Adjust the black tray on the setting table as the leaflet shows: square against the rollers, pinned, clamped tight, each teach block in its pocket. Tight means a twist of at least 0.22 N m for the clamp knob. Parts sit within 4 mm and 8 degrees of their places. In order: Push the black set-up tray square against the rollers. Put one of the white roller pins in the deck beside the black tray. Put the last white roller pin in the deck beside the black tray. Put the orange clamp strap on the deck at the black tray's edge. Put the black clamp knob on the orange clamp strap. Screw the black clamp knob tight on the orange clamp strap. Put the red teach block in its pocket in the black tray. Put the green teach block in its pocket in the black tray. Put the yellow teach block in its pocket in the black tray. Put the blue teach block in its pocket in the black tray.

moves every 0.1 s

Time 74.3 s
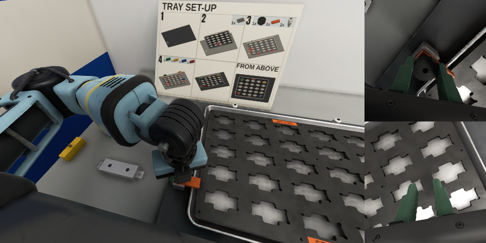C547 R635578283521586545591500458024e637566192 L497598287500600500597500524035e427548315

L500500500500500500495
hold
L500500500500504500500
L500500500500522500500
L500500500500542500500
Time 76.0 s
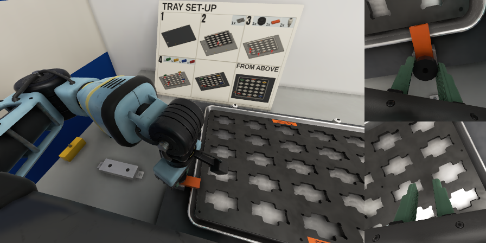C547 R635578283521586545591500458024e637566191 L497598287500600500434500425034e427549315

L500499499501553500500e500496500
L500499499501554500500
L500499499501553500500
L500499499500554500500
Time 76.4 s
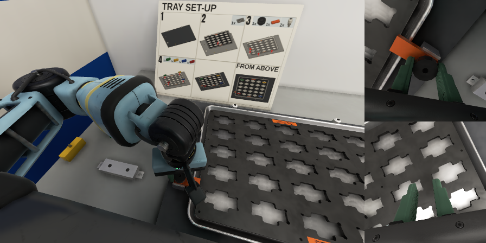C547 R635578283521586545591500458024e637566191 L497598287500600500400500496034e426549315

L500499499500554501500
L500499499501553501500
L500499499501553501500
L499499499501554501500
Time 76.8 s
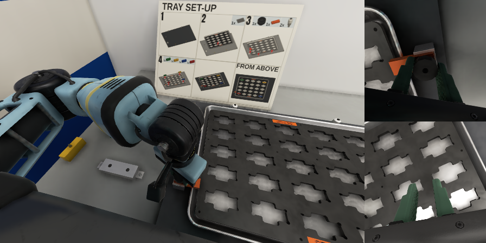C547 R635578283521586545591500458024e637566191 L497598287500600500428500570034e426549315

L499499499501553501500
L499499499501553501500
L499499499501554501500e502496500
L499499499501549501500
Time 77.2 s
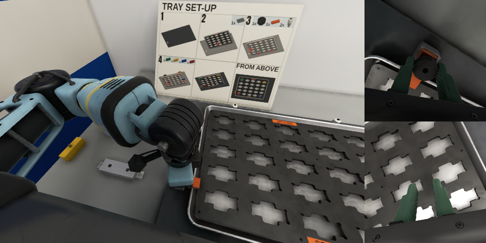C547 R635578283521586545591500458024e637566191 L497598287501600500490501600034e426549315

L499499500501531501500
hold
L499499500501502500500
hold
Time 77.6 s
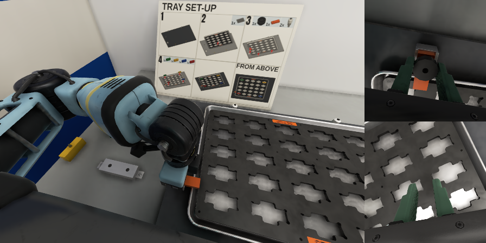C547 R635578283521586545591500458024e637566191 L497598287500600499528501596034e426549315

hold
L499499500501499500515
L499499500501499500512
hold
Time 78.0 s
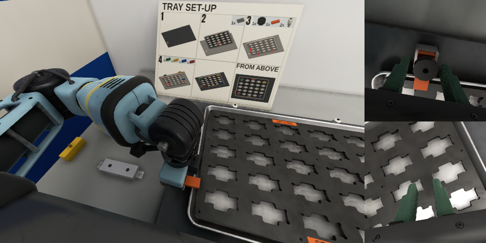C547 R635578283521586545591500458024e637566192 L497598287500600500528500596046e426549315

hold
L500500500500496500500
L500500500500477500500
L500500500500457500500
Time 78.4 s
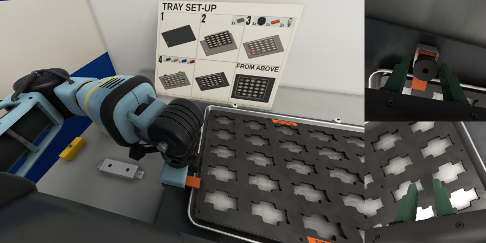C547 R635578283521586545591500458024e637566192 L497598287500600500513500599046e426549315

L500500500499448500500e501498500
L500500500499446499500
L500500500500446499500
L500500500500446500500e502499500
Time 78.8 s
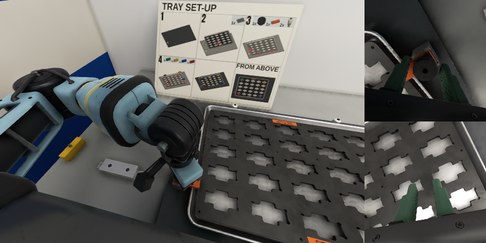C547 R635578283521586545591500458024e637566192 L497598287500600500438500579046e426549315

L500500500499445500500
L501500500499445499500
L500500500500446499500e499499500
L500500500500446499500
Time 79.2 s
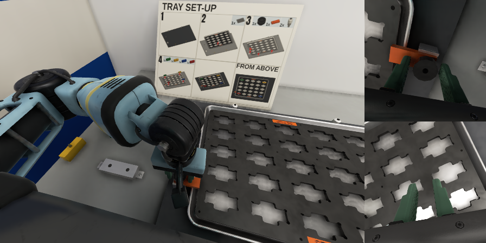C547 R635578283521586545591500458024e637566192 L497598287500600500400500508046e427549315

L500500500500445499500
L500500500499445500500e501499500
L500500500499446500500
L500500500500446499500
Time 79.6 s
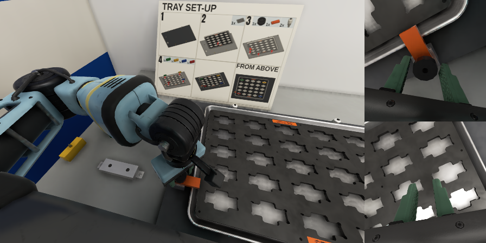C547 R635578283521586545591500458024e637566192 L497598287499600500427500432046e427549315

L500500500500446499500e499499500
L500500500499446499500
L500500500499445499500
L500500500500446500500e502498500
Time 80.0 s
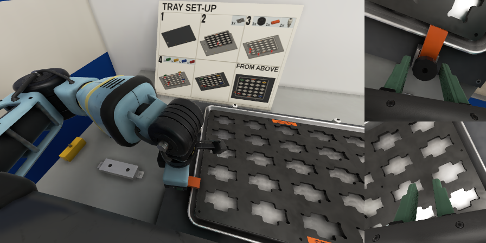C547 R635578283521586545591500458024e637566192 L497598287500600500500500400046e426549315

L500500500500446500500
L500500500500445500500
L500500500499446499500e500499500
L500500500499446499500
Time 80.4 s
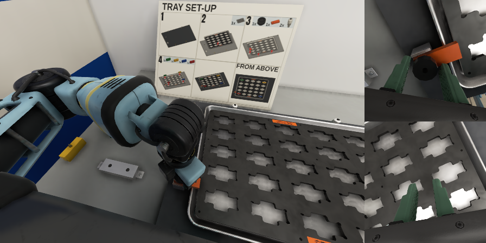C547 R635578283521586545591500458024e637566191 L497598287500600500573500432046e427548315

L499500500500446500500
L500500500500446500500e501498500
L501500500500446499500
L500500500500445499500
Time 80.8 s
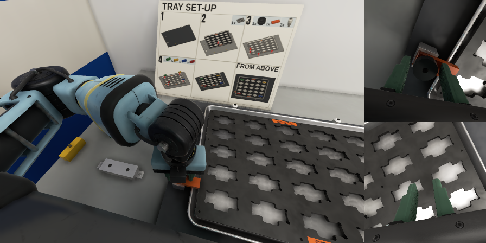C547 R635578283521586546591500458024e637566192 L497598287500600500600500507046e427548315

L499500500499446500500e500499500
L500500500499449500500
L500500500500468500500
hold
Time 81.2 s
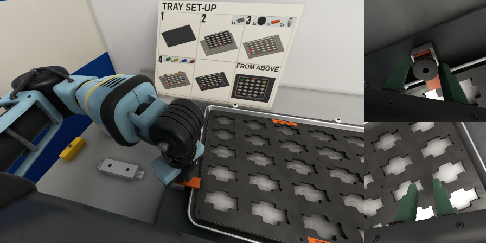C547 R635578283521586545591500458024e637566192 L497598287500600500575500567046e427548315

hold
L500500500500500500495
hold
L500500500500500500495
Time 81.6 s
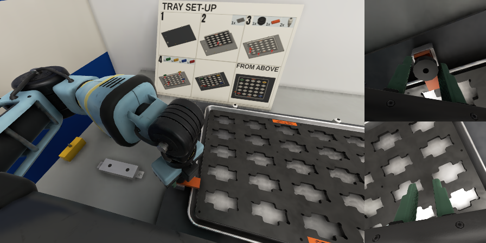C547 R635578283521586545591500458024e638566192 L497598287500600500572500570041e427548315

L500500500500500500495
L500500500500500500495
L500500500500500500495
hold
L500500499500501500495
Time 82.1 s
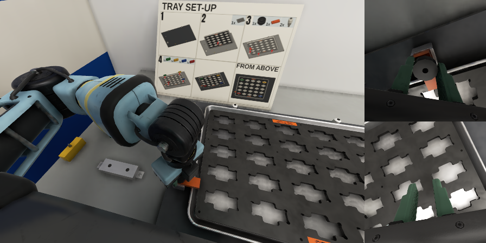C547 R635578283521586545591500458024e637566191 L497598287500600500572500570035e427548315

L500500499500504500500
L500500499500523500500
L500500500500543500500
L500500500500552501500
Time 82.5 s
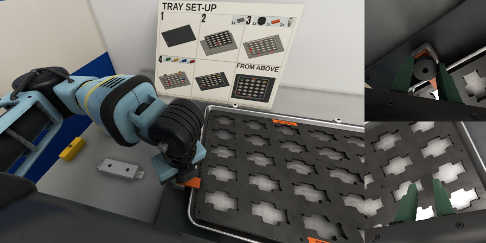C547 R635578283521586545591500458024e637566191 L497598287500600500591500542034e426548315

L500500500500555501505
L500500500501555501500e501497500
L500500499501554501500
L500500499501554501500
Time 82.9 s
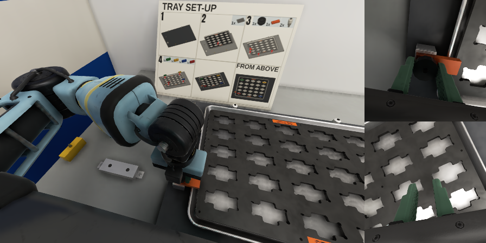C547 R635578283521586545591500458024e638566191 L497598287500600500596500472034e427548315

L500499500500554501500
L500499500500555501500
L500499500501554501500
L500499500501554501500
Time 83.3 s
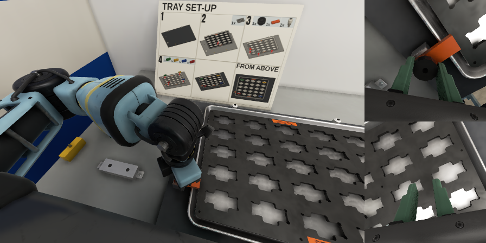C547 R635578283521586545591500458024e637566191 L497598287500600500536500407034e426549315

L500499499501555501500
L500499499501554500500e501496500
L500499499501555500500
L500499499501555500500
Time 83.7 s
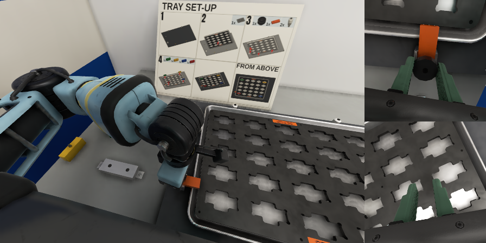C547 R635578283521586545591500458024e637566191 L497598287500600499455499410034e426548315

L500499500501554500500
L500499499501554500500
L500499499502554500500
L500499499501555500500
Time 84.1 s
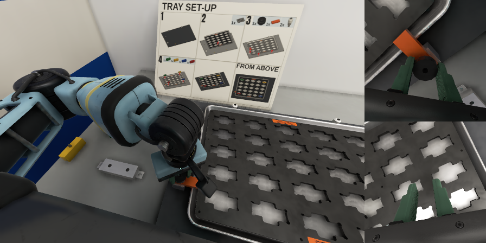C547 R635578283521586545591500458024e637566191 L497598287500600500404500471034e427549315

L500499499501555500500
L500499499501554500500
L500499499500555501500e501496500
L500499499500554501500
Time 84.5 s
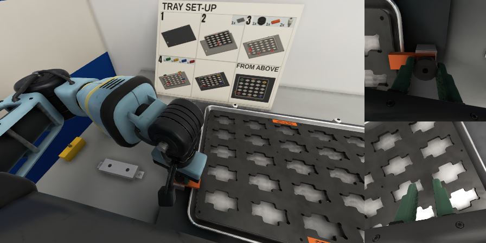C547 R635578283521586545591500458024e638566191 L497598287500600500414500551034e426549315

L500499499501554501500
L500499499501554501500
L500499499501555501500
L500499499501554501500
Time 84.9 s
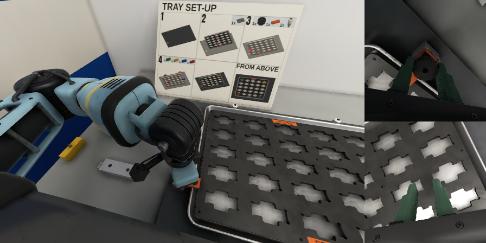C547 R635578283521586545591500458024e637566191 L497598287500600499478501598034e426549315

L500499499501551501500
L500499500501532500500
L500499500501511500500
L500499500501502500500
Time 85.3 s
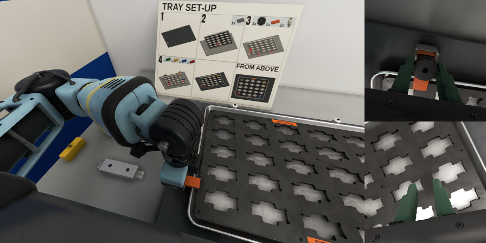C547 R635578283521586545591500458024e637566191 L497598287500600499526501596034e426550315

hold
L500499499501500500514
L500499500501500500512
hold
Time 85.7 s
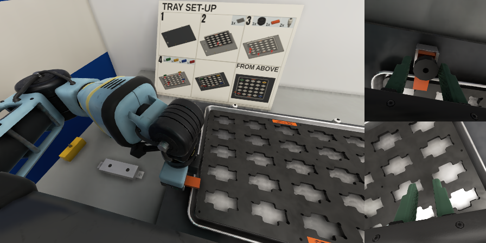C547 R635578283521586545591500458024e637566192 L497598287500600500527500596047e427549315

hold
L500500500500496500500
L500500500500478500500
L500500500500459500500e499497501
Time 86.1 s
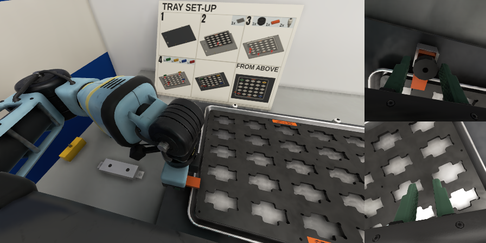C547 R635578283521586545591500458024e637566192 L497598287500600500513500599046e427549315

L500500500500450499500
L500500500499448499500
L500500500499448499500
L500500500499448500500e500498500
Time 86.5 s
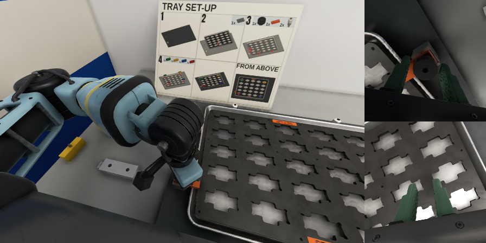C547 R635578283521586545591500458024e637566192 L497598287500600500441500580046e426549315

L500500499500448500500
L500500500500449500500
L500500500499448499500e499499500
L500500500499448499500
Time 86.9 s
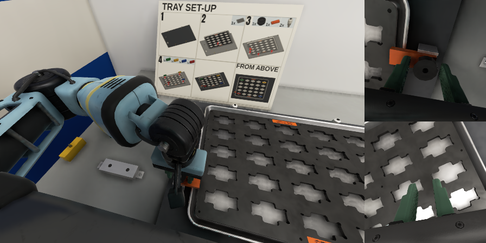C547 R635578283521586545591500458024e637566192 L497598287500600500401500515046e427548315

L500500500500448499500
L500500500500448500500
L500500500499449500500e500498500
L500500500499448499500
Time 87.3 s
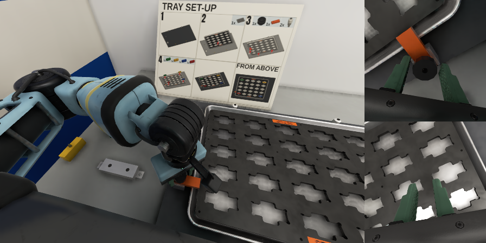C547 R635578283521586545591500458024e637566192 L497598287500600500420500441046e427548315

L500500500500448499500
L500500500500448500500
L500500500500449500500e499498501
L500500500500448499500
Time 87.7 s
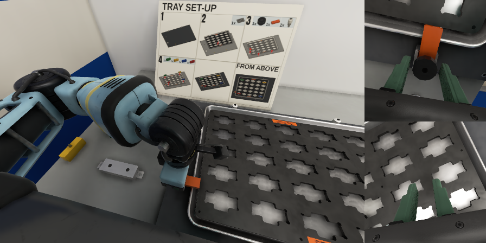C547 R635578283521586545591500458024e637566191 L497598287500600500485500401046e427548315

L500500500500448499500
L500500500499448500500e500499500
L500500500499448500500
L500500500500448499500
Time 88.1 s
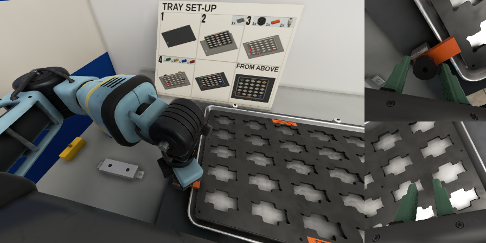C547 R635578283521586546591500458024e637566192 L497598287500600500559500419046e427548315

L500500500500448499500e500499500
L500500500499452500500
L500500500500470500500
L500500500500490500500
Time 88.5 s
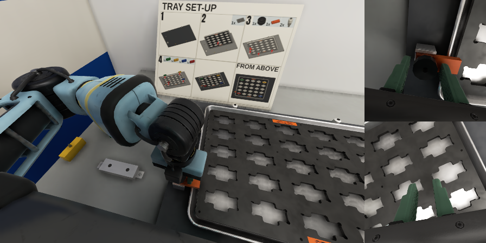C547 R635578283521586545591500458024e637566192 L497598287500600500595500470046e427548315

hold
L500500500500500500495
hold
L500500500500500500495
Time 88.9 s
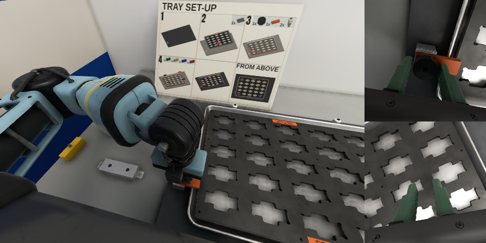C547 R635578283521586545591500458024e638566192 L497598287500600500596500473041e427548315

hold
L500500500500500500495
hold
L500500500500500500495
hold
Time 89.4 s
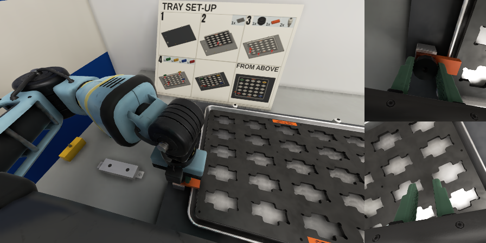C547 R635578283521586545591500458024e637566192 L497598287500600500596500473034e427548315

L500500500500504500495
L500500500500522500500
L500500500500541500500
L500500500501550500500
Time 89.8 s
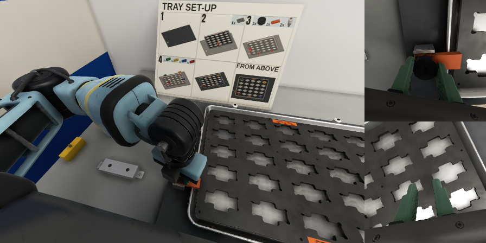C547 R635578283521586545591500458024e637566192 L497598287500600500588500452034e426548315

L500500500501552501500
L500500500501552501500e501497500
L500500500501552501500
L500500500501552501500
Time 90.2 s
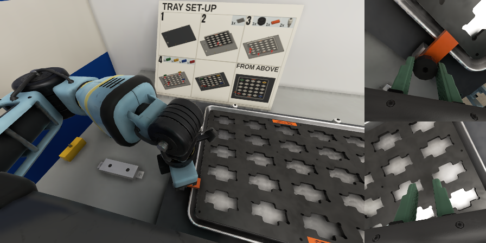C547 R635578283521586545591500458024e638566192 L497598287500600500519500402034e426548315

L500500500501552501500
L500500500501551500500
L501500499501552500500
L500500499501552500500
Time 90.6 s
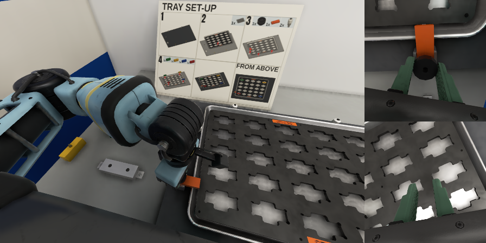C547 R635578283521586545591500458024e637566191 L497598287500600500444499417034e426549315

L500499499501552500500
L500499499501552500500
L500499499501552500500e501497500
L500499499501552500500
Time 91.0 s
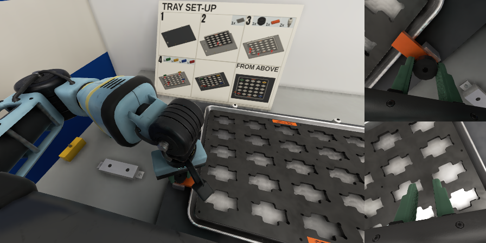C547 R635578283521586545591500458024e637566191 L497598287500600500402500480034e426549315

L500499499501553500500
L500499499501552500500
L500499499500551501500
L500499499500552501500
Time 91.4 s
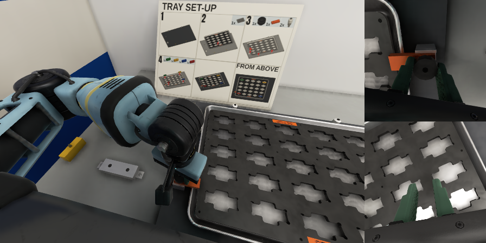C547 R635578283521586545591500458024e637566191 L497598287500600500412500547034e426549315

L500499499501553501500
L499499499501552501500
L499499499501552501500e501496500
L499499499501552501500
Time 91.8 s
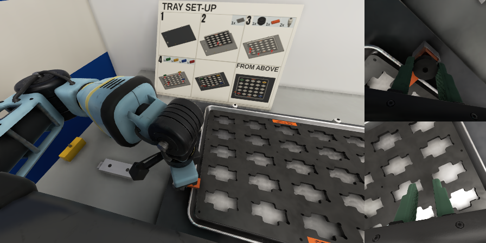C547 R635578283521586545591500458024e637566191 L497598287500600499480501598034e426549315

L499499499501549501500
L500499500501531500500
L501499499500512500500
hold
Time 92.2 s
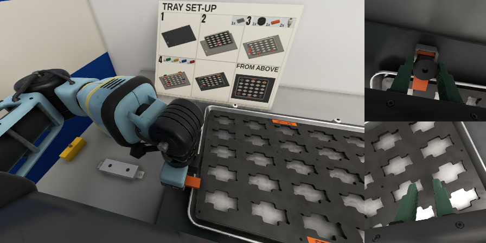C547 R635578283521586545591500458024e637566191 L497598287500600500526500597035e427549315

hold
L500499499500501500515
L500499499500501500512
hold
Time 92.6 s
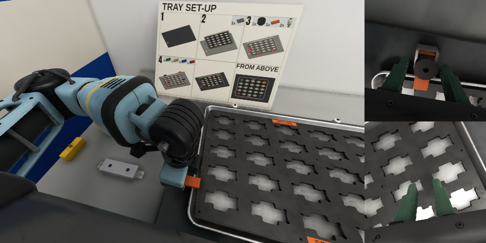C547 R635578283521586545591500458024e637566192 L497598287500600500527500596050e427549315

hold
hold
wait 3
L500501501
hold
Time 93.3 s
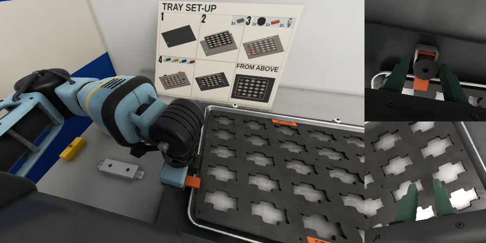C547 R635578283521586545591500458024e637566192 L497598287500600500527500596047e427549315

L500501500
hold
hold
L499489501500498500500
L498479505500494500503
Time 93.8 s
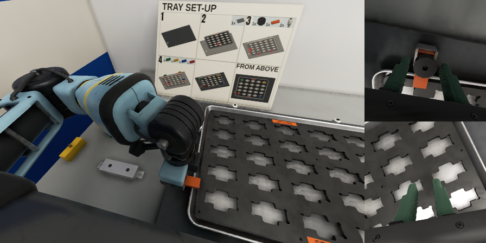C547 R635578283521586545591500458024e637566192 L497595287500600500525500597047e426548315

L495479514500483500500
L491485523500471500500
L489492526500465500500e481492497
L489497526500464500500e482494497
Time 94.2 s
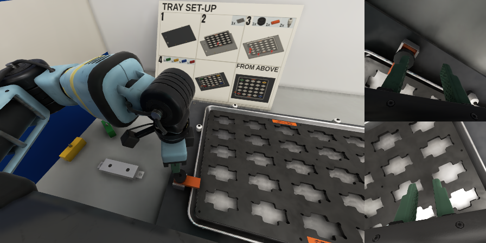C547 R635578283521586545591500458024e637566191 L493589297500600500482500598050e421544315

L490500524500464500500e484497497
L491500522500465500500e487499497
L492500521500465500500e489498497
L492501521500465500500
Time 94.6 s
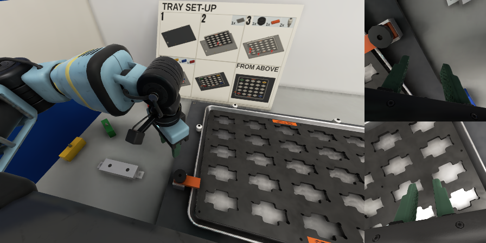C547 R635578283521586546591500458024e637566192 L489589307500600500434500575050e414543313

L491500521501465500500
L491500521501464500500
L492500521500464499500
L492500522500465499500
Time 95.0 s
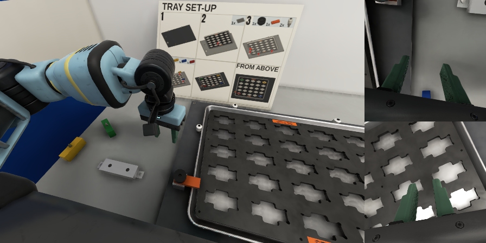C547 R635578283521586545591500458024e637566192 L486589316500600500405500530050e410543312

L491500523500465499500e491497497
L491500523500464498500e489496496
L491500524500464497500
L490501525500464497500
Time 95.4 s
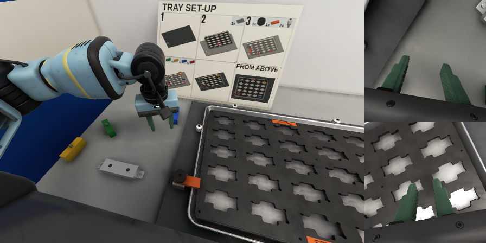C547 R635578283521586546591500458024e637566192 L482589325503600500402503482050e406543311

L491501525500465496500
L491500526500465496500
L491500526500465495500
L491500527501465494500
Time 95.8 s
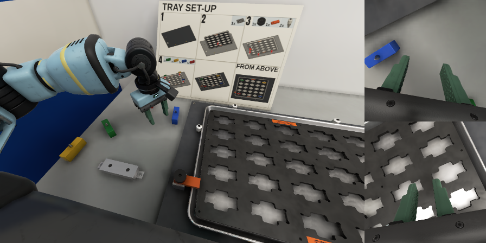C547 R635578283521586545591500458024e637566192 L477589338509600503430509429050e402544309

L490499528501465494500e490499496
L491499527501466493500
L491499526502465492500
L492499525502466492500
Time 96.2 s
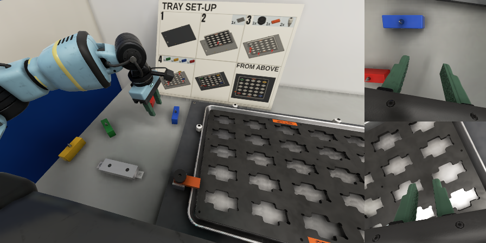C547 R635578283521586546591500458024e638566191 L473588349516598512477515404050e398544307

L492500525502466491500
L492500526503465491500
L492500525503466491500
L492499524503466490500e495500497
